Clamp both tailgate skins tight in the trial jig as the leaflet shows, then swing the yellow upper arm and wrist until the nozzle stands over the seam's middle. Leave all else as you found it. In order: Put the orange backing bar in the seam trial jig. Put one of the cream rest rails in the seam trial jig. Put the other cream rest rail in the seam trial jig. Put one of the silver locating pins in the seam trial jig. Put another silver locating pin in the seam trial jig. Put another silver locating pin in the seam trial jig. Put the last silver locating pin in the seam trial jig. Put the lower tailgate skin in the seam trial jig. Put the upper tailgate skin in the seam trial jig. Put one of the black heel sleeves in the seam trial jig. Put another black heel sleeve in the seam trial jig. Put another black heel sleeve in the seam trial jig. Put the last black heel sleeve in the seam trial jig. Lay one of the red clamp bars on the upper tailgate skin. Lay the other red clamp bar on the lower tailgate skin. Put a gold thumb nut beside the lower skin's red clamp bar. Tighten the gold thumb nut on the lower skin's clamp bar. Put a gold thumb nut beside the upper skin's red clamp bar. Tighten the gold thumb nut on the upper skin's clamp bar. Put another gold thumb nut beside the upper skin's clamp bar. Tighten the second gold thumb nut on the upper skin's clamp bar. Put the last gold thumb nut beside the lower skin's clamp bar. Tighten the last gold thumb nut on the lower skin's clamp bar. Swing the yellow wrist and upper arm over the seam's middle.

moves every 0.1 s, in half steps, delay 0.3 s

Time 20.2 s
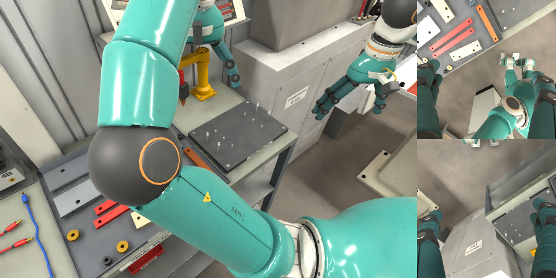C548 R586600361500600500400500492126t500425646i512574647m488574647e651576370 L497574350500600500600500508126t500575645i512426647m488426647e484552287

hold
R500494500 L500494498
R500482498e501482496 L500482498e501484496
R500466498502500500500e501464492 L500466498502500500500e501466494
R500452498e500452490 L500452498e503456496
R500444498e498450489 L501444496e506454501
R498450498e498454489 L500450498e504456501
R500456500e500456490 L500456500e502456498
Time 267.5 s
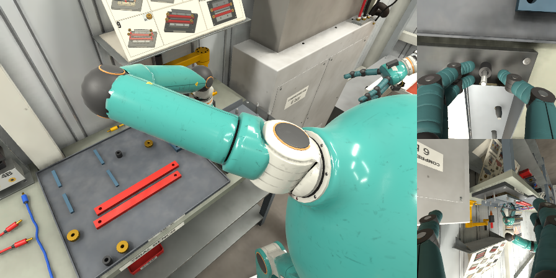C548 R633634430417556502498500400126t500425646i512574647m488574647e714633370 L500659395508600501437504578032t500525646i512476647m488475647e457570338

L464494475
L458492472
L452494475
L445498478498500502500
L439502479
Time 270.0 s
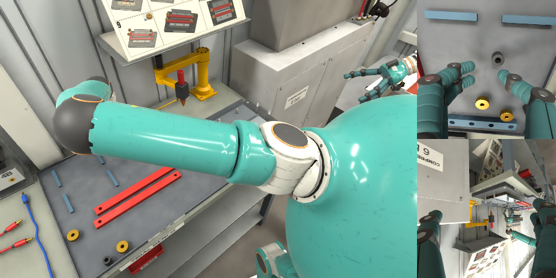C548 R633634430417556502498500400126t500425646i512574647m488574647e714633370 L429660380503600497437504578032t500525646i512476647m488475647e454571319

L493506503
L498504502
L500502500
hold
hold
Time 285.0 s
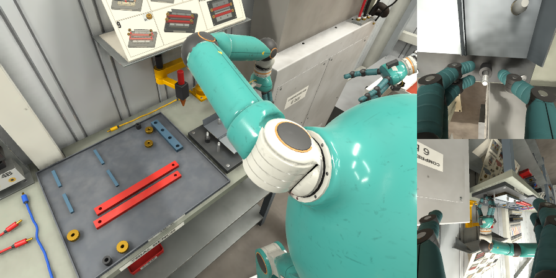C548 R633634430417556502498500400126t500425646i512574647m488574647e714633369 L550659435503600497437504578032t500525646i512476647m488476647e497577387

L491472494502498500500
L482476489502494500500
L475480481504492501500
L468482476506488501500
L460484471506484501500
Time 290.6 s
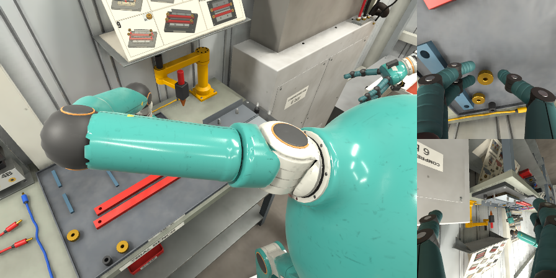C548 R633634430417556502498500400126t500425646i512574647m488574647e714633370 L450660387493599516405498467032t500525646i512476647m488476647e454569312

L492500511
hold
L500500502
hold
hold
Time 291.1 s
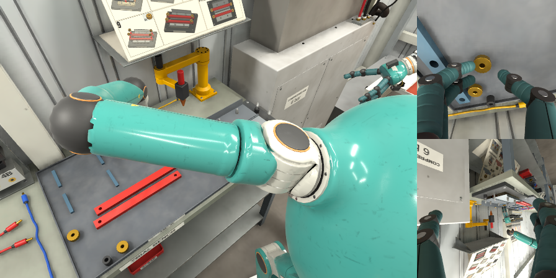C548 R633634430417556502498500400126t500425646i512574647m488574647e714633370 L447661393493598516405498467032t500525646i512476647m488476647e454569317

hold
Le497508495
hold
Le495516493
hold
Le497516493
hold
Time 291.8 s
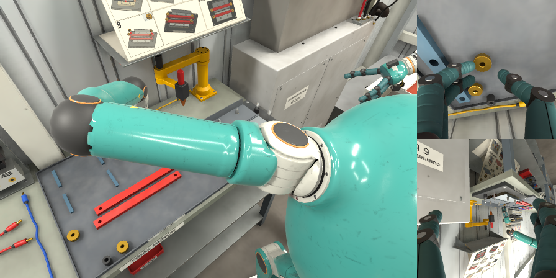C548 R633634430417556502498500400126t500425646i512574647m488574647e714633370 L447661393493598516405498468032t500525646i512476647m488476647e454571316

Le497516495
Le495516491
hold
Le497516495
hold
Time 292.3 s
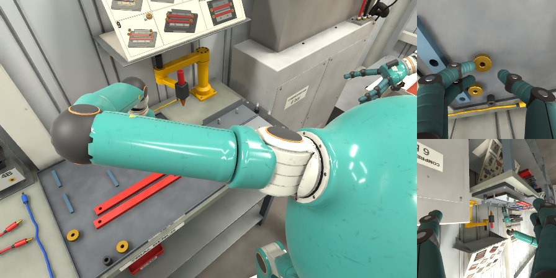C548 R633634430417556502498500400126t500425646i512574647m488574647e714633370 L447660393492598516405498468032t500525646i512476647m488476647e453575314

Le497520493
Le497524493
Le497524493
Le497524493
Le497526493
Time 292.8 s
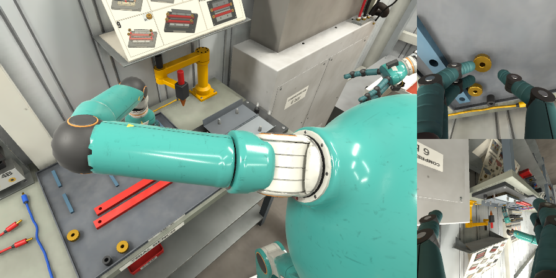C548 R633634430417556502498500400126t500425646i512574647m488574647e714633370 L447661393493598516405498467032t500525646i512476647m488476647e452580313

Le497530493
Le497536495
Le499542494
L500498502e500558490
Le501560492
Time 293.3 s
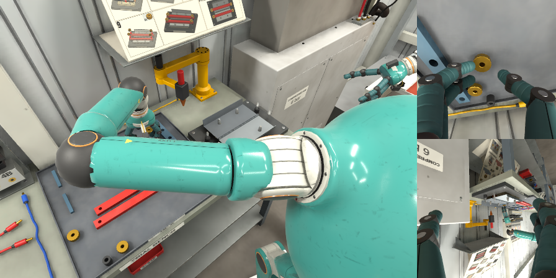C548 R633634430417556502498500400126t500425646i512574647m488574647e714634370 L447661393493599516405498467032t500525646i512476647m488476647e452586311

Le503560496
Le505562497
Le510566502
Le513566504
hold
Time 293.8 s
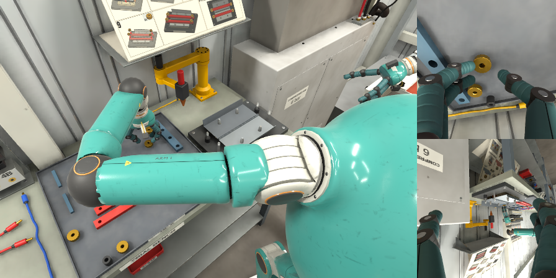C548 R633634430417556502498500400126t500425646i512574647m488574647e714633370 L447661393493598516405498468032t500525646i512476647m488476647e452602309

L500504498e504518503
hold
hold
hold
L497500504
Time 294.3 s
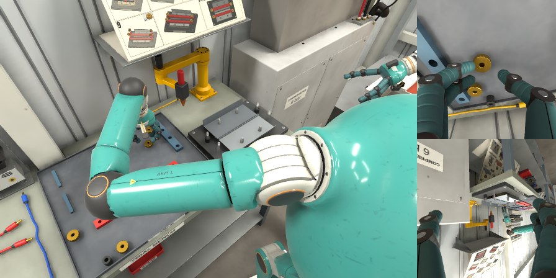C548 R633634430417556502498500400126t500425646i512574647m488574647e714633370 L447661393493598516405498467032t500525646i512476647m488476647e454612309

L494502509
L491502517
L488500524
L485500530
L484502532
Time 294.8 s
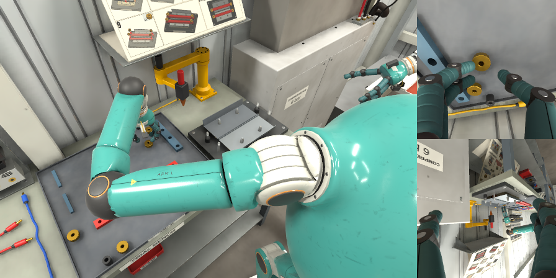C548 R633634430417556502498500400126t500425646i512574647m488574647e714633370 L446661394493598516405498468032t500525646i512476647m488476647e454612311

L482502533
L480502535
L482502535
L484504534
L485504528
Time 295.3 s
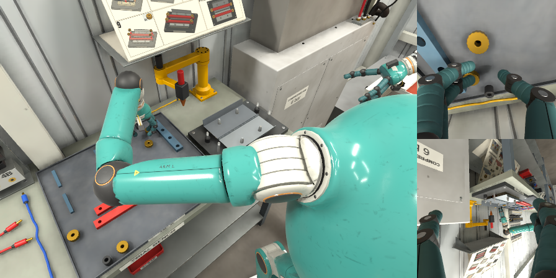C548 R633634430417556502498500400126t500425646i512574647m488574647e714633370 L442661403493599516405498468032t500525646i512476647m488476647e455614321

L486502524
L490502521
L493502519
L493504517500500500500
L493504515i500499500
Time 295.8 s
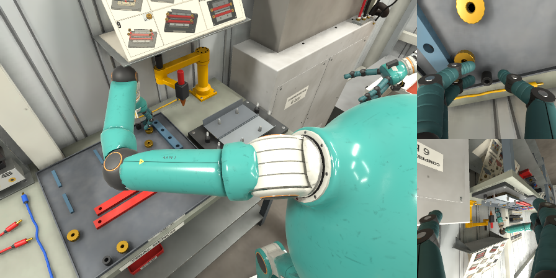C548 R633634430417556502498500400126t500425646i512574647m488574647e714633370 L437662411493599516405498468032t500525646i512476647m488476647e457615329

L494502511
L495500507
L497502504
hold
L500502502
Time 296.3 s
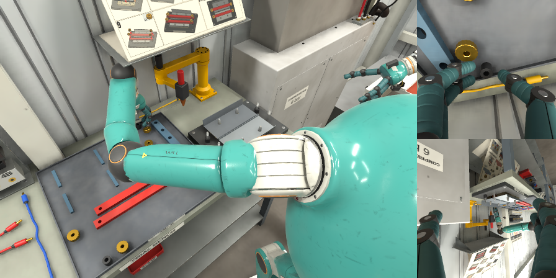C548 R633634430417556502498500400126t500425646i512574647m488574647e714633370 L435662415493599516405498468032t500525646i512476647m488476647e458615333

hold
L500500502
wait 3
L500502498500494500500
L498504498500488500500
L498504498500486500500
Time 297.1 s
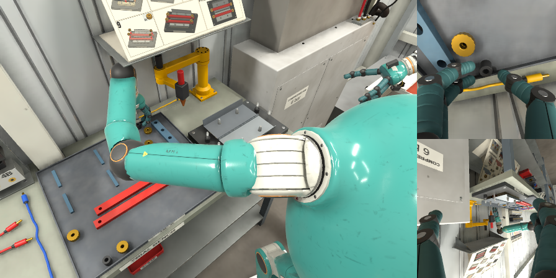C548 R633634430417556502498500400126t500425646i512574647m488574647e714633370 L435663415493599516405498468032t500525646i512476647m488476647e458615334

L499504496500488500500
L500506498
L498506500500498500500
L500506500
L500506500
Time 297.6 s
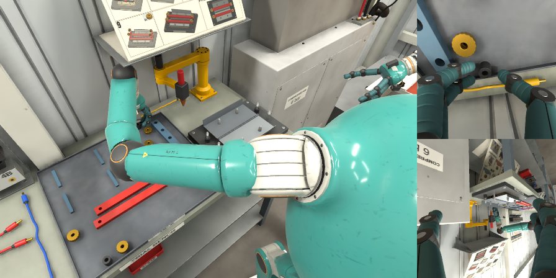C548 R633634430417556502498500400126t500425646i512574647m488574647e714633370 L435664414491599515409498459032t500525646i512476647m488476647e458616333

L500508500
L502506500
L502504500
hold
hold
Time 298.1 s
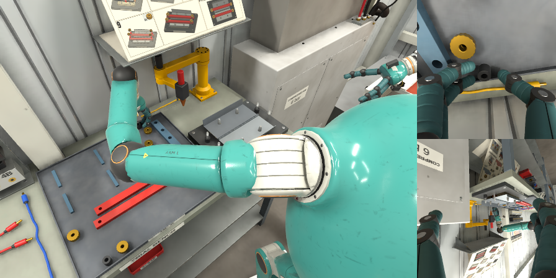C548 R633634430417556502498500400126t500425646i512574647m488574647e714633370 L435666415491599515409498458032t500525646i512476647m488476647e458616334

hold
Lt500495500i500505500m500505500
hold
Lt500495500i500505500m500505500
Lt500495500i500505500m500505500
Lt500495500i500505500m500505500
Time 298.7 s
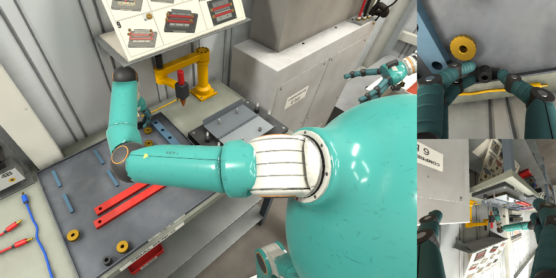C548 R633634430417556502498500400126t500425646i512574647m488574647e714633370 L435666415491599515409498458024t500521646i512480647m488480647e458616334

Lt500495500i500505500m500505500
Lt500495500i500505500m500505500
Lt500495500i500505500m500505500
Lt500500499i500505500m500500499
Lt500497499i500502499m500503499
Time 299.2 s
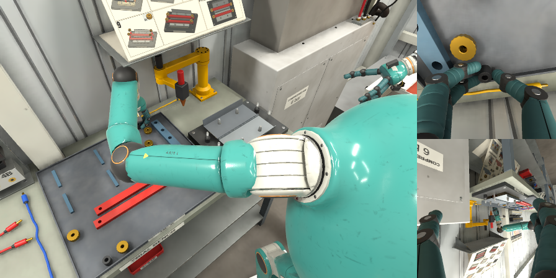C548 R633634430417556502498500400126t500425646i512574647m488574647e714633370 L435666415491599515409498458013t500515646i512486647m488485647e458616334

Lt500493497i500504498m500506498
Lt500488496i500506497m500509497
Lt500491497i500505498m500507498
Lm500507497
L500498500m500508497
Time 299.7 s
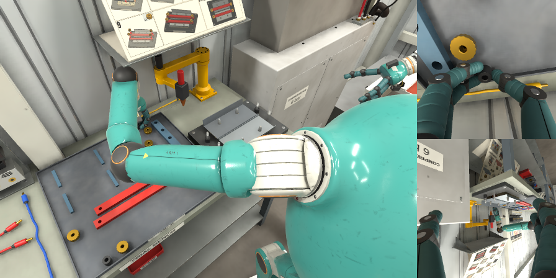C548 R633634430417556502498500400126t500425646i512574647m488574647e714633370 L435666415491599515409498458010t500514646i512488646m488485647e458616333

Lt500492497i500505498
L500496498
L500494498t500491496
L500494498
L500492498i500506498m500509497
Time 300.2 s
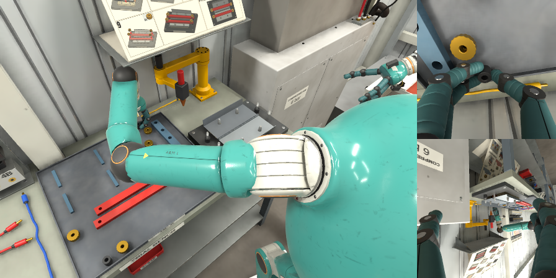C548 R633634430417556502498500400126t500425646i512574647m488574647e714633370 L435665414491598515409498458010t500514646i512488646m488485647e458616333

L501492494
L501492492
L504492489
L507490485t500490496
L507490481
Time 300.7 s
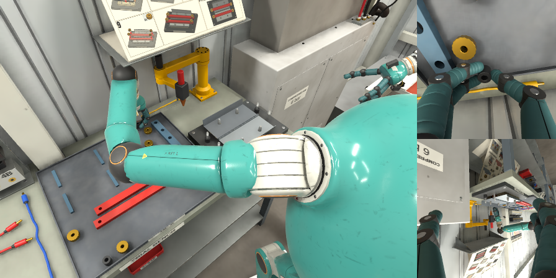C548 R633634430417556502498500400126t500425646i512574647m488574647e714633370 L435663413491598515409498458010t500514645i512488646m488485647e457615332

L510490479i500507497m500510496
L510490477
L515492472
L522496465
L525496460
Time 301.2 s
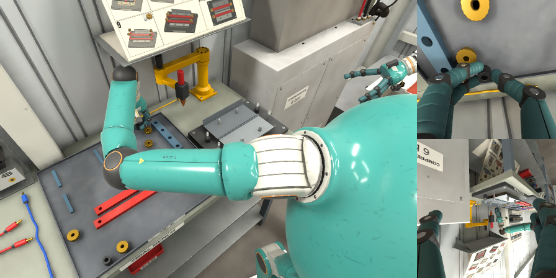C548 R633634430417556502498500400126t500425646i512574647m488574647e714633370 L438661408491598515409498458010t500514645i512488646m488486647e456614326

L530496456e494498454
L532496455
L535496453
L534492457
L537494460498504498500
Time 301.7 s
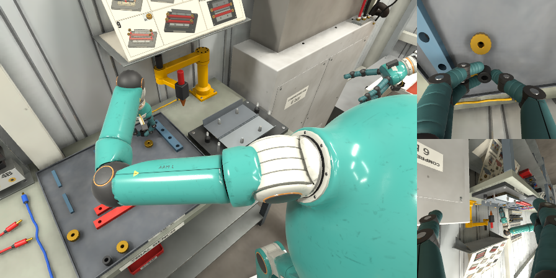C548 R633634430417556502498500400126t500425646i512574647m488574647e714633370 L446660396491598515409498458010t500514645i512488646m488486647e454613314

L542490469498510500500
L546484480500516500500
L550478490500522500500
L555480499498526498500
L558480504498528498500
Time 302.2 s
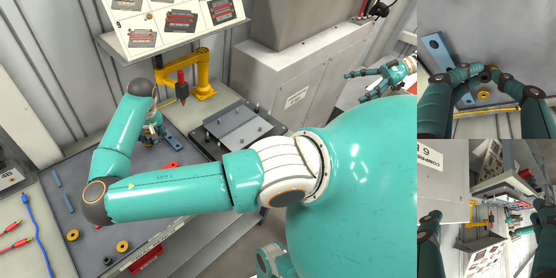C548 R633634430417556502498500400126t500425646i512574647m488574647e714633370 L458656388492598516406498467010t500514645i512488646m488486647e453609305

L560478502500528500500
L560476502500530500500
L558476504500528498500
L557482508500528498500
L556492514500528500500
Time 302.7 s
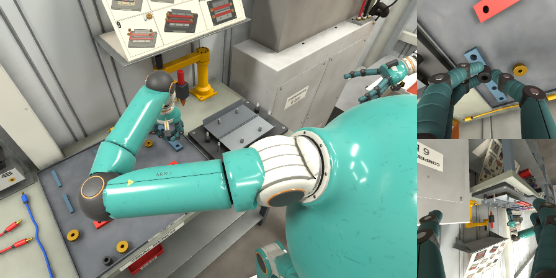C548 R633634430417556502498500400126t500425646i512574647m488574647e714633370 L472651388496598517400498490010t500514645i512488646m488486647e453607308

L556498518500526500500
L557498522500526500500
L557498524500526498500
L557500524500528498500
L555502522500528500500
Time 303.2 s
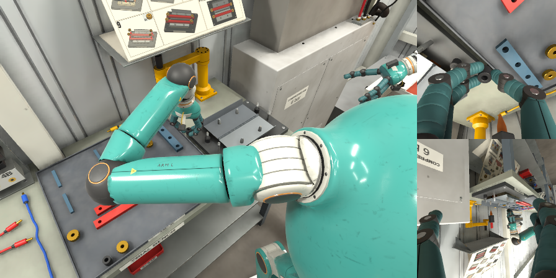C548 R633634430417556502498500400126t500425646i512574647m488574647e714633370 L488648392501598517401498516010t500514645i512488646m488486647e454610318

L555500520500526500500e510498548
L555498520500526500500e510496548
L557496520500526500500
L561496521500526498500e519506556
L559496524500524498500e517490556
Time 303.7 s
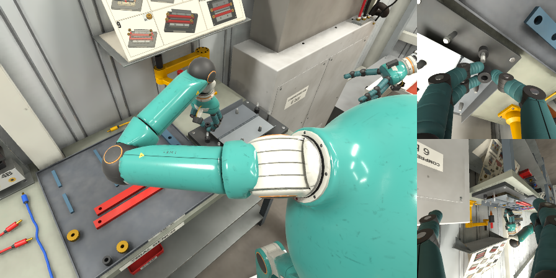C548 R633634430417556502498500400126t500425646i512574647m488574647e714633370 L505648399506599516410498543010t500514645i512488646m488486647e456612332

L558498526500522500500e523496557
L561498525500520500500
L563498525500518498500e531502558
L564500527500516498500e531488558
L564498527500514500500e534490559
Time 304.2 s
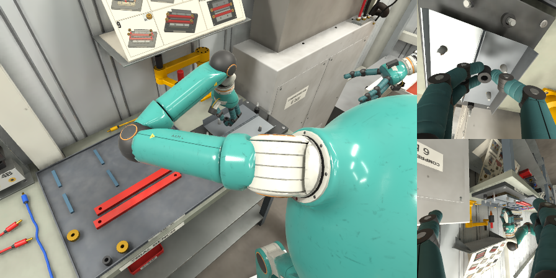C548 R633634430417556502498500400126t500425646i512574647m488574647e714633370 L520647405509599515420498560010t500514645i512488646m488486647e463613348

L562498529500512500500
L564502529500514500500
L564500529502514500500
L562500527502514500500
L559498524500512498500
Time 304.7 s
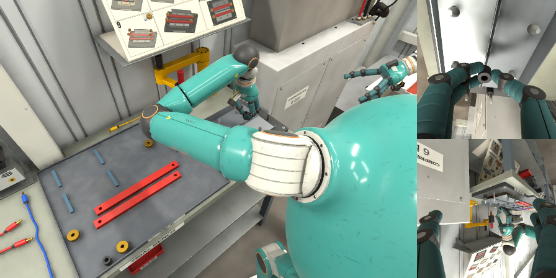C548 R633634430417556502498500400126t500425646i512574647m488574647e714633370 L539648414511599513430499571010t500514645i512488646m488486647e473612365

L549498521500508498500
L540500517500506500500t500489496i500505498m500511496
L528502513
L521502510
L517504505
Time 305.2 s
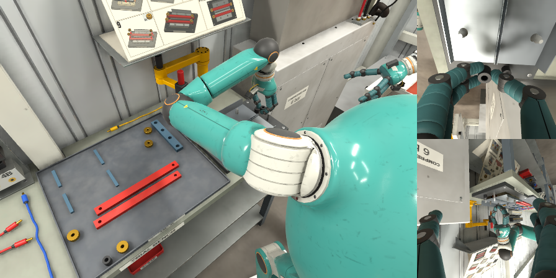C548 R633634430417556502498500400126t500425646i512574647m488574647e714633370 L552648420512599512436499577009t500514645i512488646m488486647e484613376

L515504505
L513502506
L509502506
L505504505
L504504503
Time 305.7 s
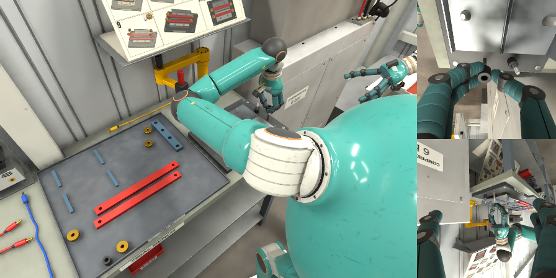C548 R633634430417556502498500400126t500425646i512574647m488574647e714633370 L557648422512599512437499577009t500514645i512488646m488486647e488613378

hold
L502502500
hold
hold
hold
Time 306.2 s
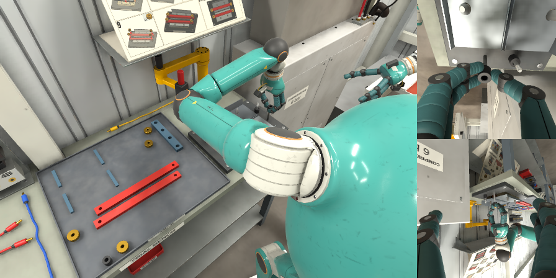C548 R633634430417556502498500400126t500425646i512574647m488574647e714633370 L558649422512599512436499577009t500514645i512488646m488486647e489614379

L500502500
L502504502
L502506502
L502506500
hold
L502500500
hold
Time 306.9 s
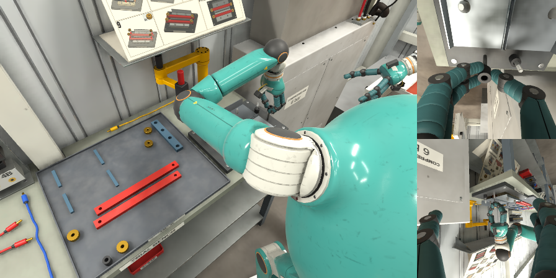C548 R633634430417556502498500400126t500425646i512574647m488574647e714633370 L558650423512599512436499577009t500514645i512488646m488486647e490614379

hold
L498502500
L498506500
L498508500
L500506502
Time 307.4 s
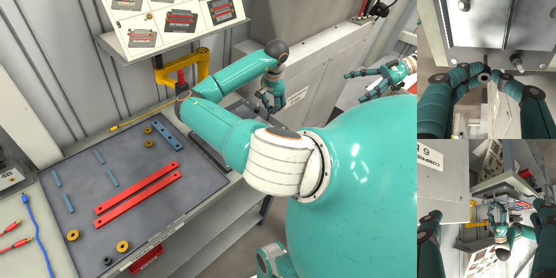C548 R633634430417556502498500400126t500425646i512574647m488574647e714633370 L559651423512599512436499577009t500514645i512488646m488486647e490614379

L500504502
L500504500
L500506500
L500506500
hold
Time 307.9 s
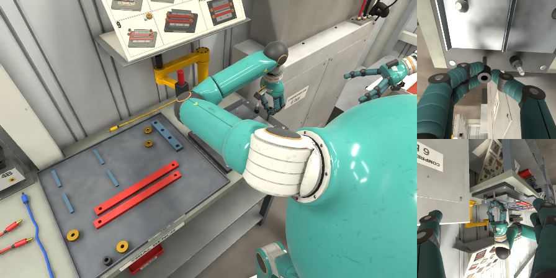C548 R633634430417556502498500400126t500425646i512574647m488574647e714633370 L558652423512599512436499577009t500514645i512488646m488486647e490615379

hold
hold
L500506500
L500512500
L500512500
L500512500
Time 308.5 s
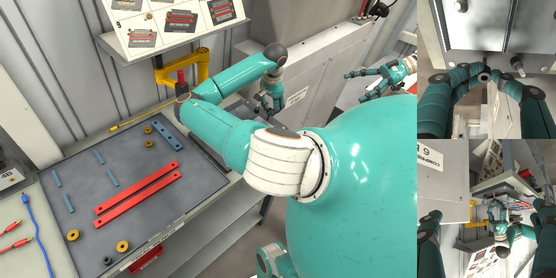C548 R633634430417556502498500400126t500425646i512574647m488574647e714633370 L558654423512599512436499577009t500514645i512488646m488486647e490616378

L500512498
L500512498
L500514500
L500514500
L500508500
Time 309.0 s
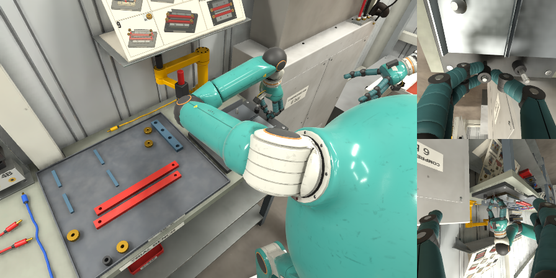C548 R633634430417556502498500400126t500425646i512574647m488574647e714633370 L559657423512599512436499577009t500514645i512488646m488486647e490618377

hold
hold
Lt500492497i500504499m500508497
Lt500497499i500501500m500503499
Lt500501500i500499500m500499500
Lt500502500i500498500m500498500
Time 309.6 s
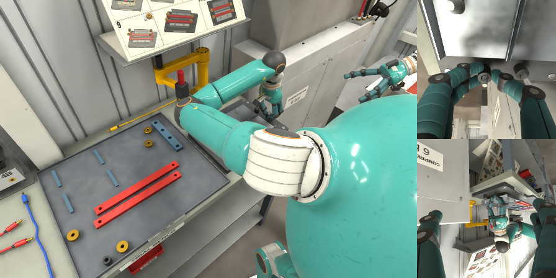C548 R633634430417556502498500400126t500425646i512574647m488574647e714633370 L559659423512599512436499577010t500514646i512488646m488486647e490619377

Lt500503500i500497500m500497500
Lt500504500i500496500m500496500
Lt500509500i500491500m500492500
Lm500494500
hold
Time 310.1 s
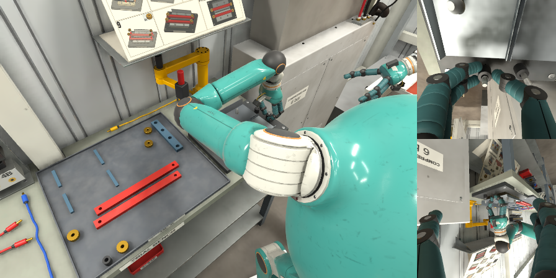C548 R633634430417556502498500400126t500425646i512574647m488574647e714633370 L559659423512599512436499577016t500517646i512485646m488482647e490619377

Li500497500
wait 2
L500498500
L498492500
L500482502
L500476502
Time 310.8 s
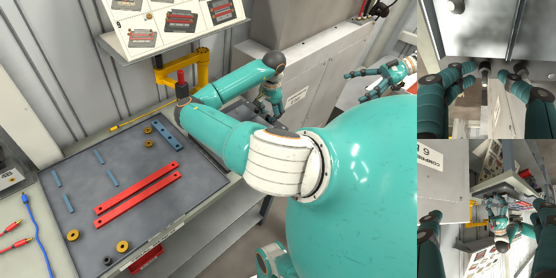C548 R633634430417556502498500400126t500425646i512574647m488574647e714633370 L559659423512599512436499577031t500525646i512477646m488476647e490619377

L496472497
L491472494500496500500
L481472493498492502500
L471478491498488502500e477472494
L462484483496484501500e464464486
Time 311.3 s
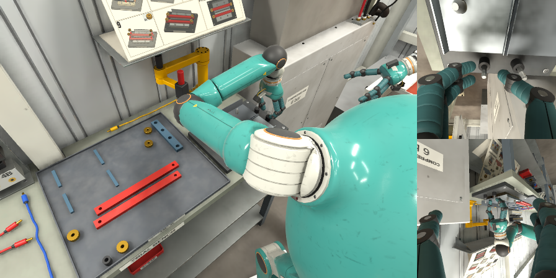C548 R633634430417556502498500400126t500425646i512574647m488574647e714633370 L558653423512599512436499577031t500525646i512477646m488476647e489615378

L453486476496482501500
L444490470496478501500
L439496465496476501500
L429498463496474501500
L423500462494472501500
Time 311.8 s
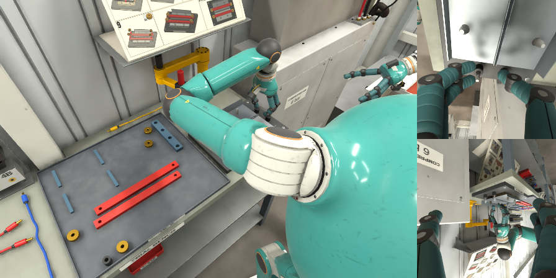C548 R633634430417556502498500400126t500425646i512574647m488574647e714633370 L548648418509599511426500567031t500525646i512477646m488476647e479609372

L422502460494472501500
L424500460496472501500
L426500461496472501500
L426502461494472501500
L428502461494472501500
